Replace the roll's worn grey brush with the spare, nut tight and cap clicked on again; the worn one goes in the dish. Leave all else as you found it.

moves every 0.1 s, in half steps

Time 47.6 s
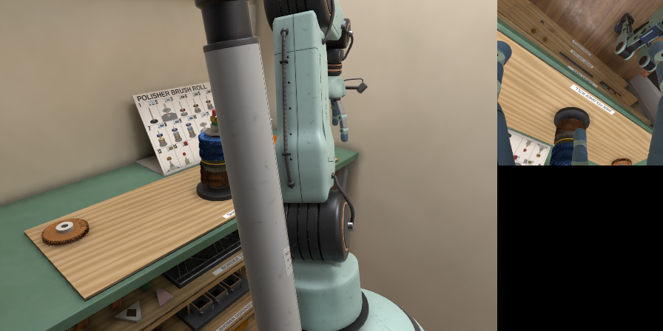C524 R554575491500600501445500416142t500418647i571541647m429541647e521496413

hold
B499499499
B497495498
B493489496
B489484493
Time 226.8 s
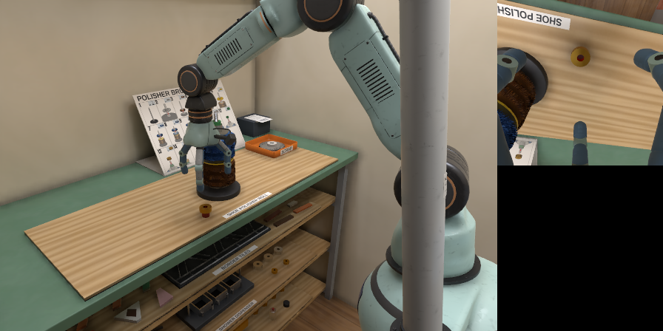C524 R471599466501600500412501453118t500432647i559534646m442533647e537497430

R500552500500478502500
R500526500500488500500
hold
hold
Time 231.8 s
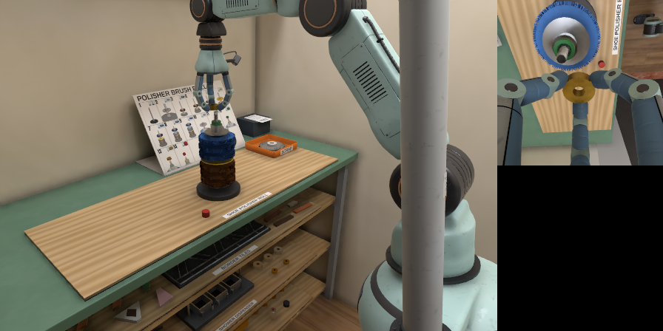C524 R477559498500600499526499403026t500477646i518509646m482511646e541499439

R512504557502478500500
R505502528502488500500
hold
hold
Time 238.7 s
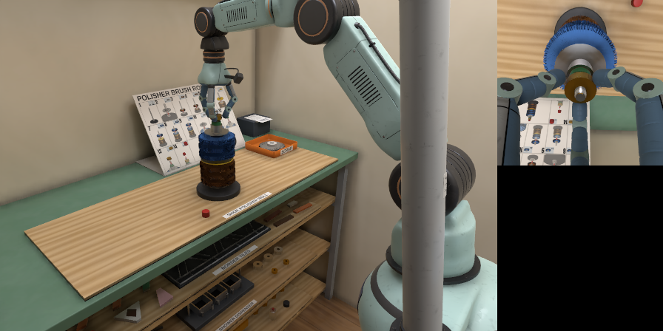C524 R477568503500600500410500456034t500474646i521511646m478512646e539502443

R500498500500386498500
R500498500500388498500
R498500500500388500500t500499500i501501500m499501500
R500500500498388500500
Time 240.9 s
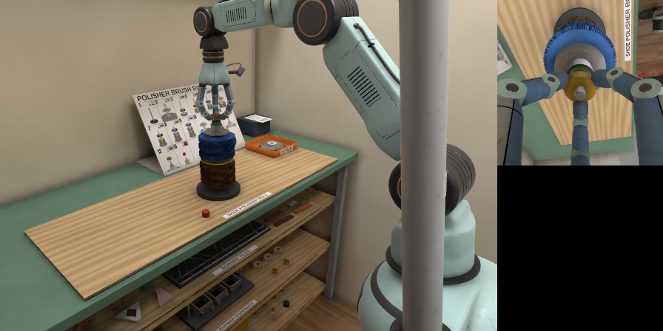C524 R477568503500600500509500400028t500478646i520510646m481511646e539503443

R500500500500608500500t500509496i488495494m512492494
R500500500500614500500t500510495i486494493m514491493
R500498500502614500500t500512495i484493492m515490492
R500498500502614500500t500511495
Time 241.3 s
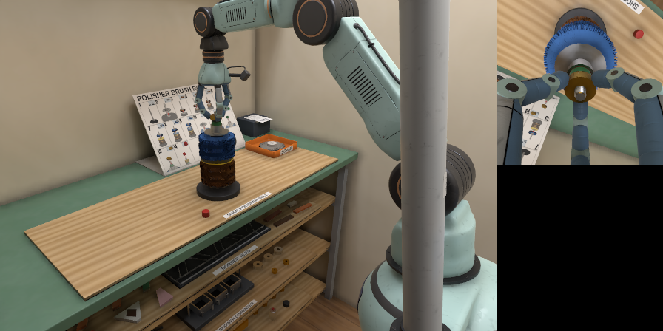C524 R477568504500600500433500426027t500479646i520511646m481511646e539503443

R500498500500614500500
R500498500500614500500
R500498500500614500500
R500498500502616501500
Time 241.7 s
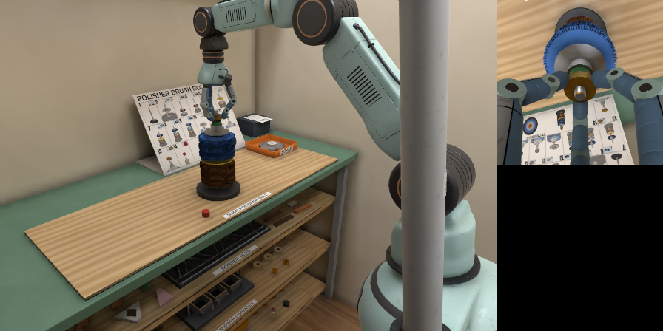C524 R477568504500600500400500503027t500478646i520511646m481511646e539503444

R500498500502614500500
R500498500500614500500
R500498500500614500500
R502498500500614502500
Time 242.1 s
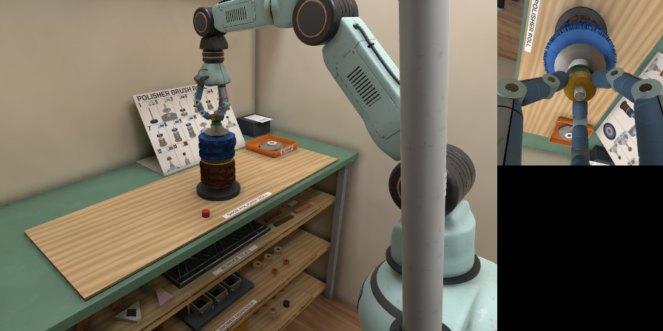C524 R477568504500600500445500584027t500478646i519511645m481511646e539503443

R500498500500616502500
R500498500500614500500
R500498500502614500500
R500498500502616500500
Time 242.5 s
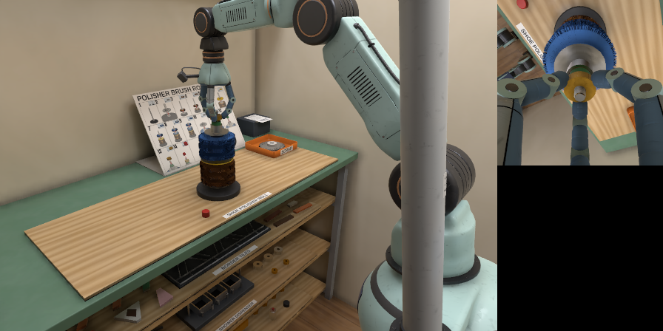C524 R477568504500600500517500599027t500478646i519511645m481511646e539503443

R500498500500614500500
R500498500500614500500
R500498500502616500500
R500498500502616500500
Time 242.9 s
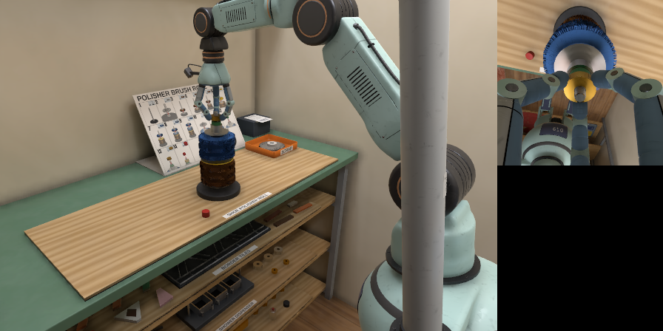C524 R477568504500600500591500542027t500478646i519511645m481511646e539503443

R500498500500614500500
R500498500500608500500
R500498500502594500500
R500498500502558500500
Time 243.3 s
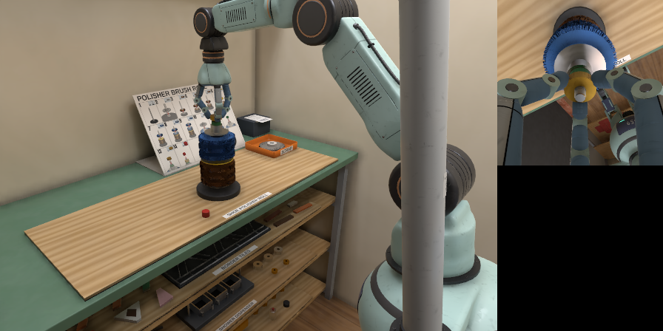C524 R477568504500600500597500476027t500479646i519511645m481511646e539503444

hold
Rt500509497i487495494m513492494
R500498500500500500500t500507497i489497495m511493495
Rt500505498i492497497m508495497
R500498500500496500500t500502499i497499499m503498499
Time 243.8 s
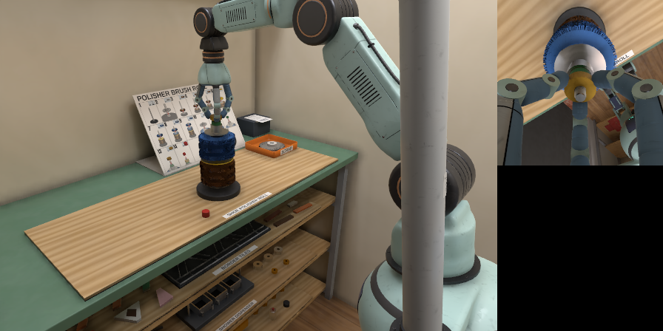C524 R477568504500600500594500467028t500478646i520511646m481511647e539503443

R502498500500484500500t500499500i501500500m499500500
R502500500500452500500t500497500i503501500m498501500
R500500500500418500500t500497500m498502500
R500500500500398500500
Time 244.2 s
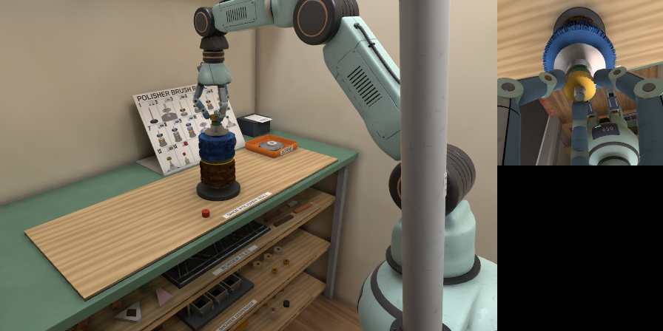C524 R477568504500600500599500511034t500475646i522512646m478512647e539503443

R500500500500392500500
R500500498498388500500t500499500i501501500m498501499
R500500498498386500500t500499500
R500500500500388500500t500498501m499501500
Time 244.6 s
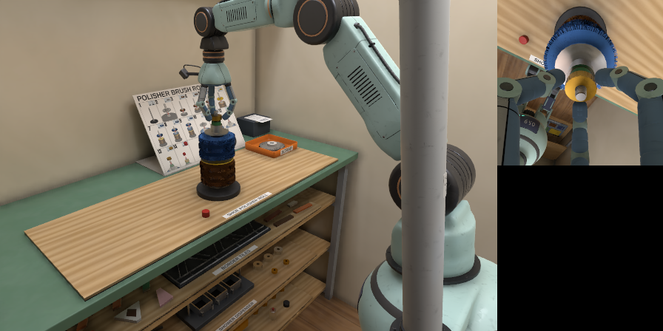C524 R477568503500600500558500581037t500473646i523513646m477513646e539503443

R500500502500388500500i501501501
R500500500500386500500
R500500500500386498500
R500500500500386498500
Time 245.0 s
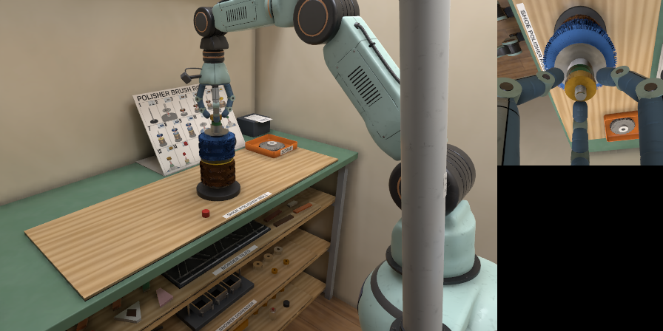C524 R477568503500600500478500597039t500472647i524514647m476514647e539502443

R500502500498386500500
R500500500498388500500
R500500500500386500500
R500500500500386500500
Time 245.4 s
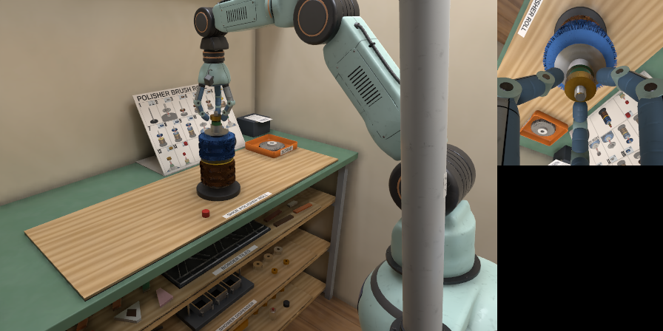C524 R477568503500600500412500548039t500472647i524514647m476514647e539503443

R500500500500388500500
R500500500500388498500
R500500500500386498500
R500500500498386500500
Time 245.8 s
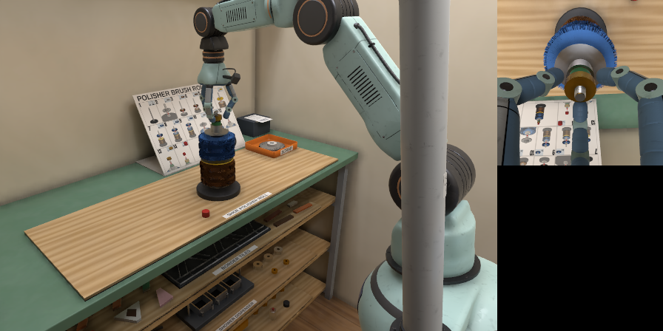C524 R477568503500600500406500466039t500472647i524514647m476514647e539503443

R500500500498388500500
R500500500500388500500
R500500500500388500500
R500500500500386500500
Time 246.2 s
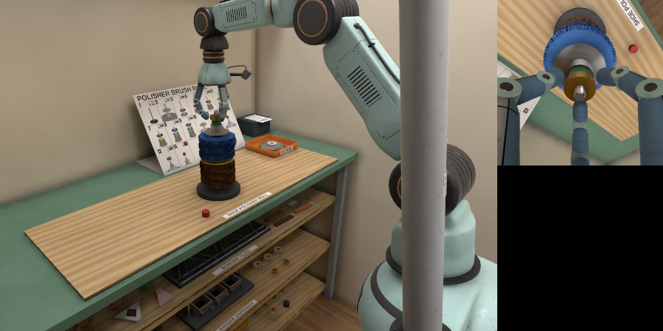C524 R477568503500600500463500407039t500472647i524514647m476514647e539503443

R500500500500388500500
R500500500500392500500
R500500500500406500500
R500500500500442500500
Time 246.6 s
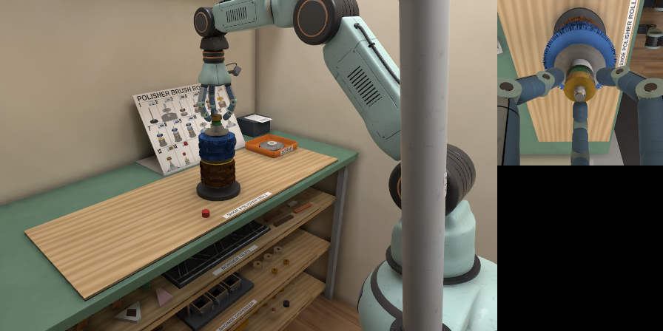C524 R477568504500600500535500406039t500472647i524514647m476514647e539503443

R500500500500478500500
hold
hold
Rt500506500i495497500m504498500
hold
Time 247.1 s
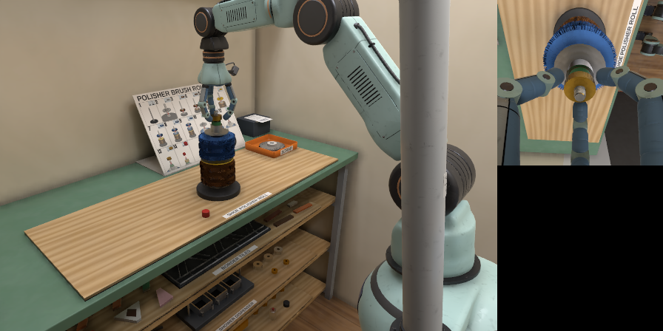C524 R477568504500600500539500408037t500473647i523514647m477513647e539503443

Rt500506500i495497500m504497500
Rt500501500i495497500m504497500
R500500498500506500500t500503499i498499499m501499499
R500500500500540500500t500508497i492495496m507496497
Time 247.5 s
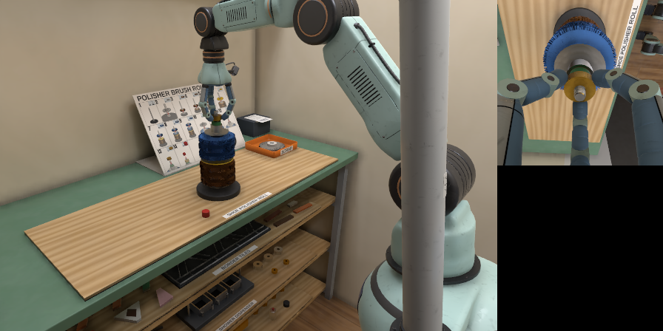C524 R477568504500600500538500408030t500476648i520511648m480512647e539503443

R500500500500580500500t500513494i486492492m513493493
R500500500500602500500t500516493i483491491m516490492
R500500500500610500500
R500498498500614500500t500514494m514489492
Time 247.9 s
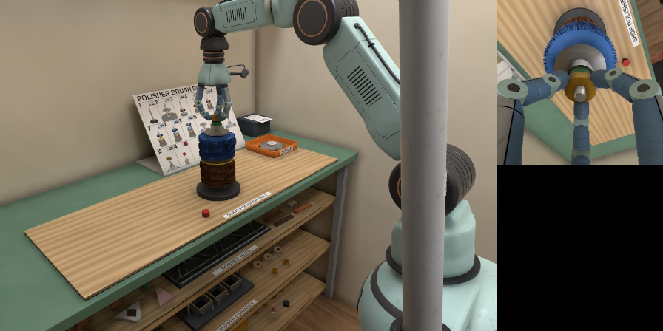C524 R477568504500600500469500405027t500478647i519510646m482512646e539503443

R500498498502614500500
R500498500502614500500
R500498500500616500500
R500498500500614500500
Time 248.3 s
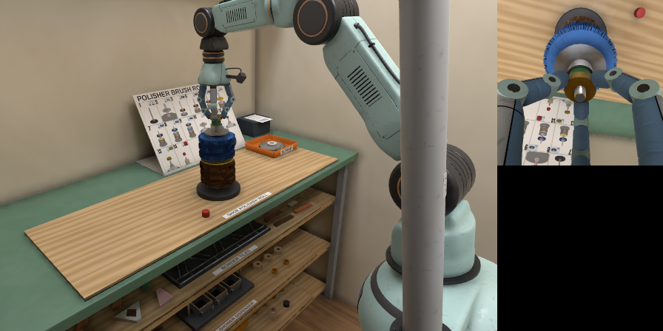C524 R477569503500600500412500452027t500478647i519510646m482512646e539503443

R500498500500612500500
R500498500500614500500i483493492m513488492
R500498500502616500500
R500498500502616500500
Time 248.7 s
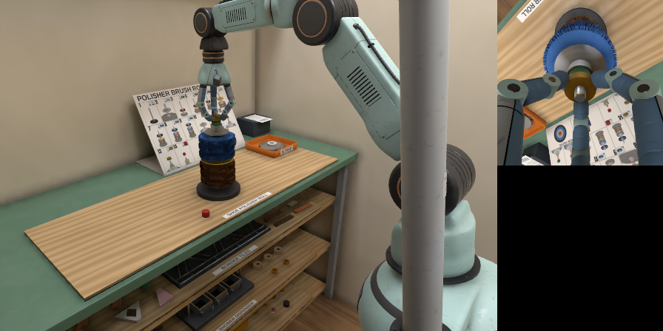C524 R477569503501600500410501544027t500478647i519511646m481512646e539503443

R500498500502614501500
R500498502500614502500
R500498500500614500500
R502498500500616500500
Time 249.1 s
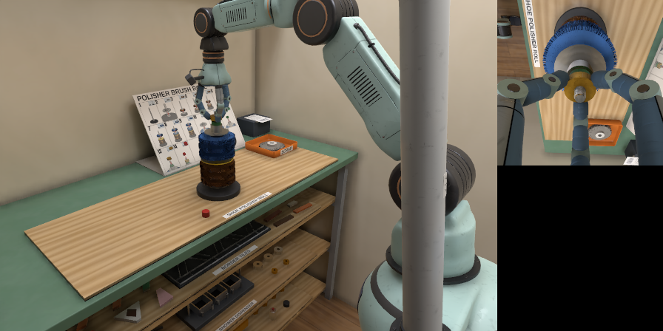C524 R477569503500600500475500597027t500478647i518511646m481512646e539503443

R502498500502614500500
R502498500502614500500
R502498500500616500500
R502498500500616500500
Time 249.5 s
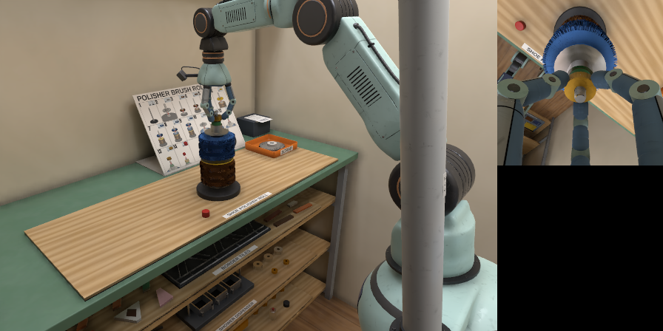C524 R477569503500600500548500588027t500478647i518511646m481512646e539503443

R502498500502614500500
R502498500502614500500
R502498500500612500500
R501498498500608500500m514487492
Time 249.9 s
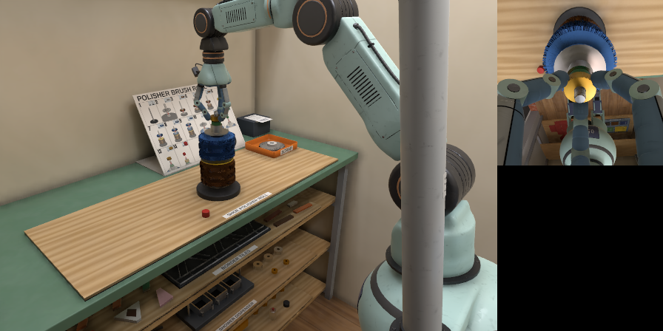C524 R477569504500600500599500511027t500478647i518511646m481512646e539503444

R501498498502594500500
R501498498500558500500
hold
R500498498500502500500
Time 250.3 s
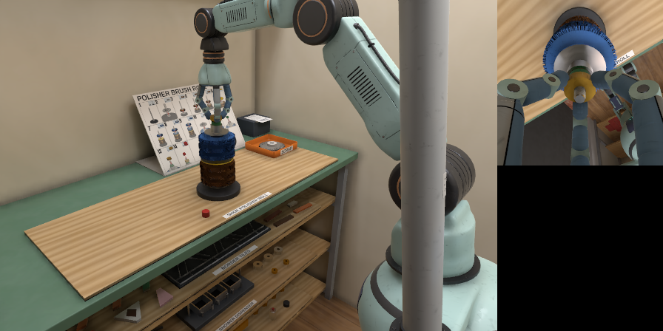C524 R477569504500600500594500466027t500478647i518511646m481511646e539503443

hold
Rt500510495i488494494m511491494
R500498498500496500500t500504499i496498499m504497499
R500498498500484500500t500499500i501500500m499500500
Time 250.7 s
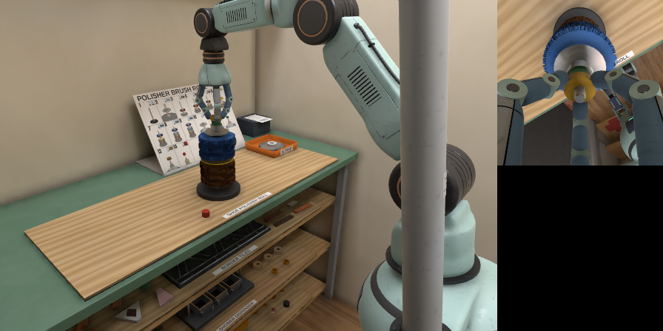C524 R477569504500600500595500468028t500478647i519511646m481511646e539503443

R500498498500452500500t500497500i502501500m497502500
R500500500500418500500t500496500i504502500m496503500
R500500500500396500500m497502500
R500500500500390498500m499501500
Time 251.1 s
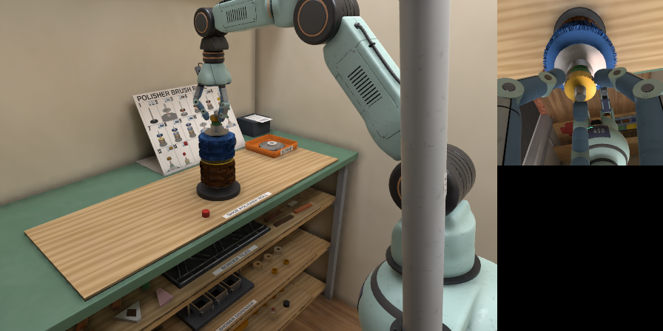C524 R477568503500600500599500511036t500474647i522513647m477513646e539503443

R500500500498388499500t500499500i502501500m499500500
R500502500498388500500
R500502500498388500500
R500500500500386500500
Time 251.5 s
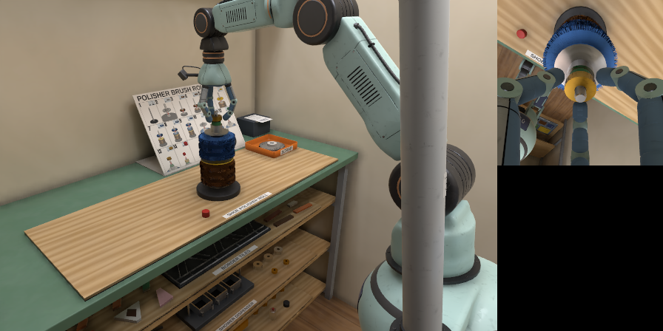C524 R477569503500600500550500587039t500473647i524514647m476514646e539503443

R500500500500386500500
R500500500500388500500
R500500500498386500500
R500500500498388500500
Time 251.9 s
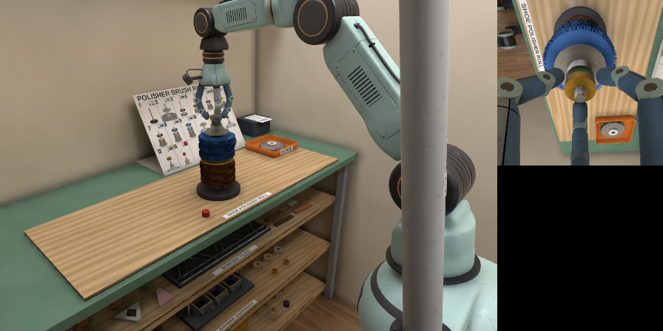C524 R477569503500600500468500595039t500473647i524514647m476514646e539503443

R500500500500386500500
R500500500500386500500
R500500500500386498500
R500500500500386498500
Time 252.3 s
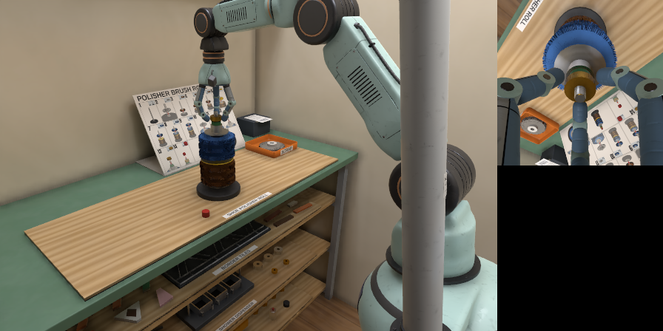C524 R477569503500600500412500548039t500473647i524514647m476514646e539503443

R500500500500388500500
R500500500498388500500
R500500500498388500500
R500500500500388500500
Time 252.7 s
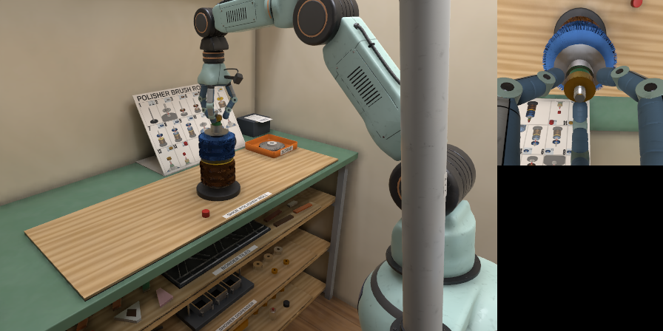C524 R477569503500600500410500457039t500473647i524514647m476514646e539503443

R500500500500386500500
R500498500500386500500
R500500500500386500500
R500500500500388500500
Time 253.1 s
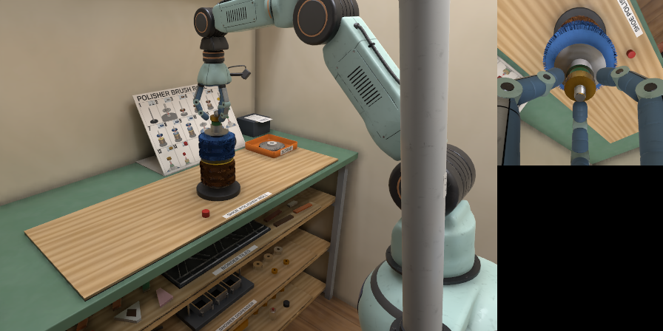C524 R477569503500600500474500404039t500473647i524514647m476514646e539503443

R500500500500394500500
R500500500500404500500
R500500500500442500500
R500500500500480500500
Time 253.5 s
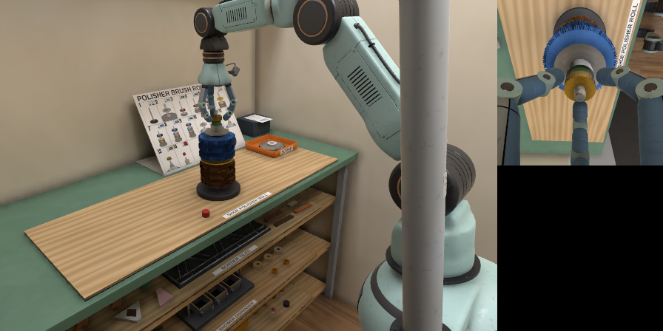C524 R477569503500600500537500407039t500473647i524514647m476514646e539503443

hold
R500500500500500500500
Rt500506500i495497500m504498500
hold
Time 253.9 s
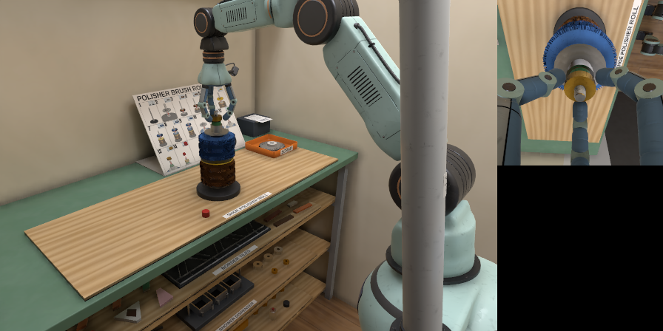C524 R477569503500600500539500408037t500474647i523514647m477513647e539503443

Rt500506499i495497499m504498500
Rt500501499i495497499m504498500
R500500500500506500500t500504499m503498499
R500500500500540500500t500509497i490494496m509495496
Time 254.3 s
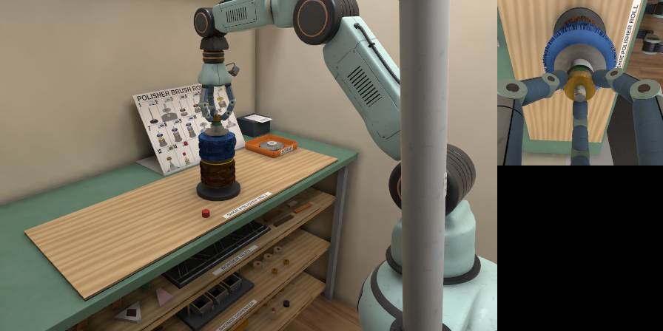C524 R477569503500600500534500406029t500477647i520511647m480512647e539503443

R500500500500580500500t500514494i485491492m515491492
R500500500500602500500t500515494i483491491m516490492
R500500500500610500500t500514494m515490492
R500500498500614500500i483492491
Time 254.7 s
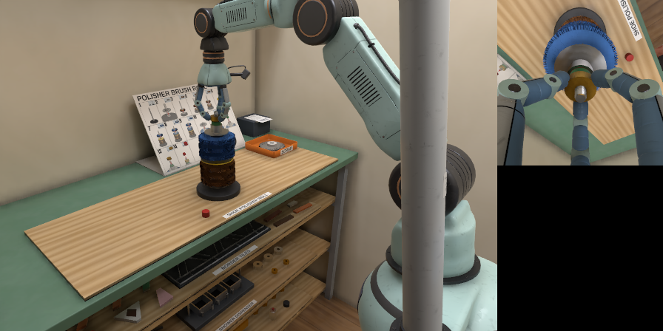C524 R477569504500600500460500409027t500479647i519510647m481511646e539503443

R500500498502616500500t500513494
R500498500502616500500
R500498500500614500500
R500500500500614500500
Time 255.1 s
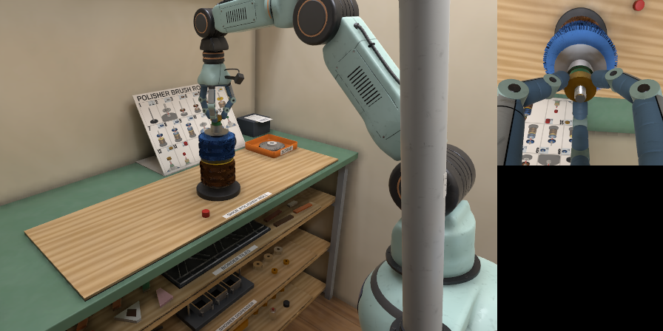C524 R477569504500600500404500472027t500479646i519510646m481511646e539503443

R500500500500614500500
R500498500500614500500
R500498500500614500500
R500500500502614500500
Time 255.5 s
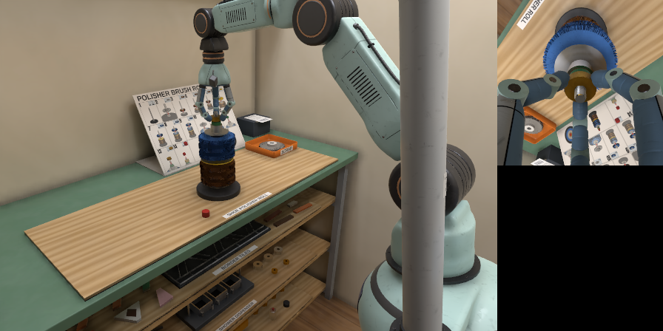C524 R477569503500600500415501553027t500479646i519511646m481511646e539503444

R500500500502614501500
R500498500500616502500
R500498500500614500500
R500500500500612500500
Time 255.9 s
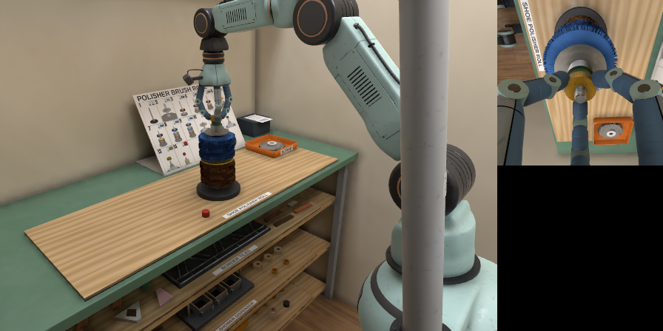C524 R477569503500600500475500597027t500479646i519511646m481511646e539503443

R500498500502614500500
R500498500502614500500
R500500500500614500500i482493492
R502498500500616502500
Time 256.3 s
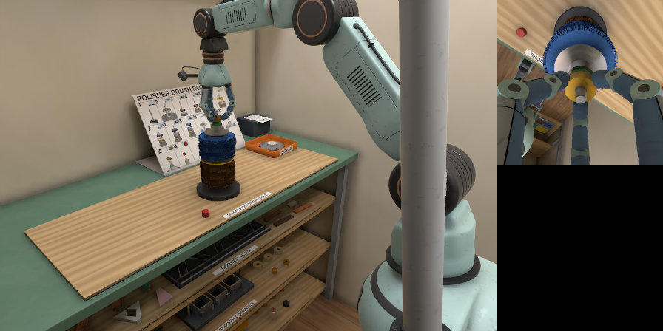C524 R477569503500600500557500582027t500479646i519511646m481511646e539503443

R502498500502614500500
R502498500502614500500
R502500500500614500500
R502498500500608500500
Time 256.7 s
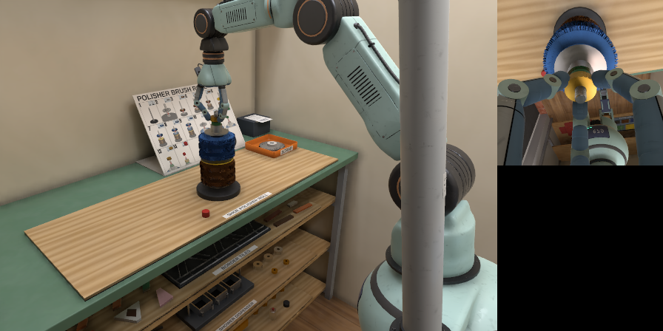C524 R477569504500600500600500501027t500479646i519511646m481511646e539503443

R502498500500596500500
R502498500500556500500
R502498500500520500500
hold
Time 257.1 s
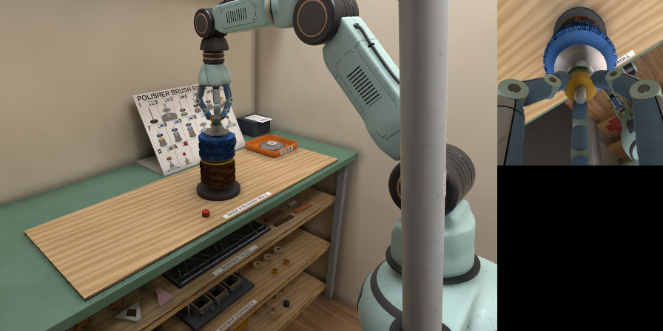C524 R477569504500600500594500466027t500479646i519511646m480511646e539503443

hold
R502498500500494500500t500510496i487494494m512493494
R502498500500484500500t500503499i495498498m504498498
R501498498500450500500t500499500i501500500m499501500
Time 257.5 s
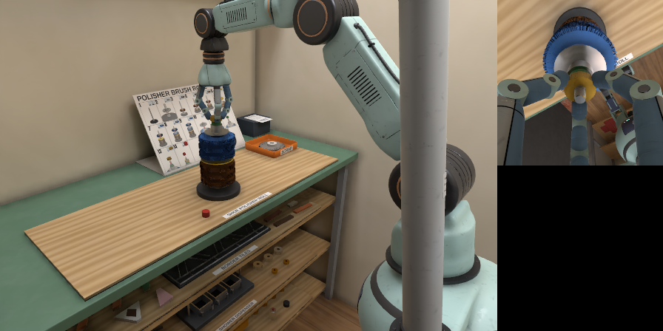C524 R477569504500600500597500476029t500478647i519512647m479511646e539503443

R500500498500416500500t500497500i503501500m498502500
R500500498500396500500t500496500i505502500m497503500
R500500500500390498500
R500500500500386498500m499501500
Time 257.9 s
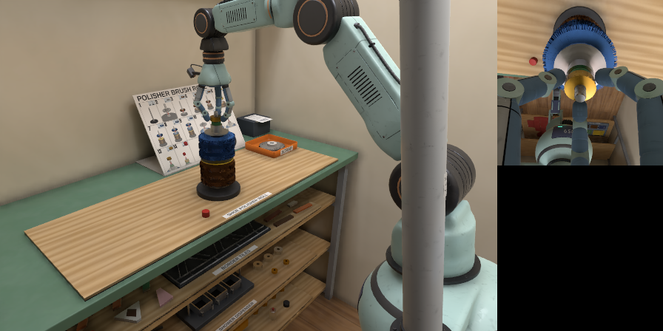C524 R477569503500600500591500541037t500474647i523513647m477513646e539503443

R500500500498386500500t500498500i501501500
R500500500498386500500
R500500500500386500500m499500500
R500500500500386500500
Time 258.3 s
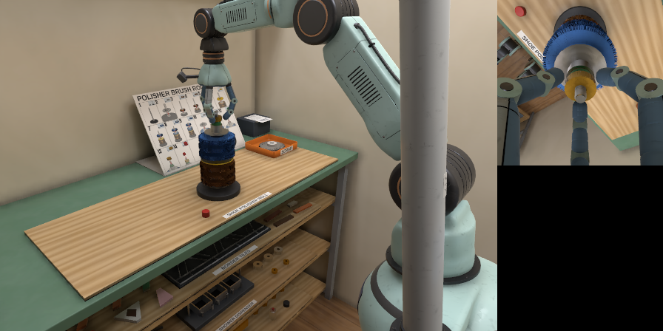C524 R477569503500600500518500598039t500472647i524514647m476513646e539503443

R500500500498388500500
R500500500498386500500m500501500
R500500500500386500500
R500500500500386500500
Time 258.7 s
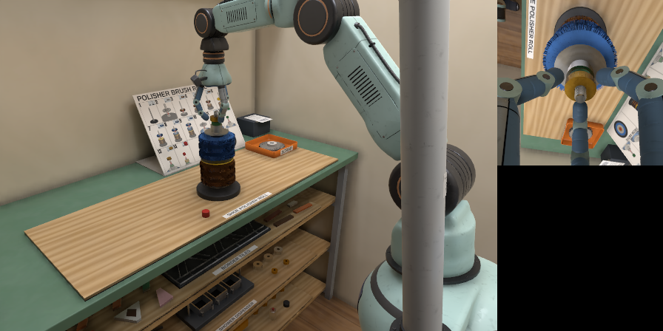C524 R477569503500600500438500578039t500472647i524514647m476514646e539502443

R500500500500388498500
R500500502500386498500
R500500500498386500500
R500500500498386500500
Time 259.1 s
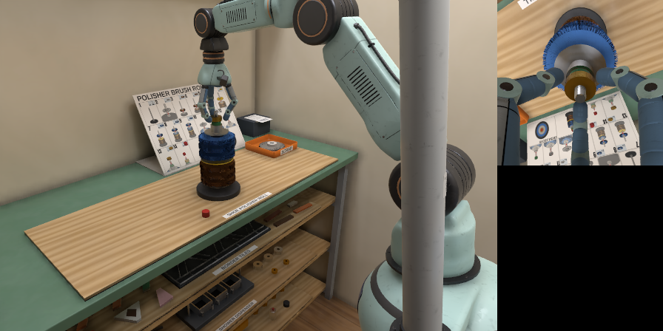C524 R477569503500600500400500505039t500472647i524514647m476514646e539503443

R500500500500386500500
R500500500500384500500
R500500500500386500500
R500500500500388500500
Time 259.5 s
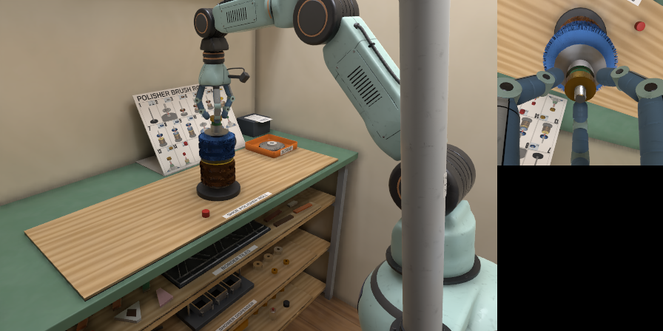C524 R477569504500600500431500428039t500472647i524514647m476514646e539503443

R500500500500388500500
R500500500500390500500
R500500500500404500500
R500500500500442500500
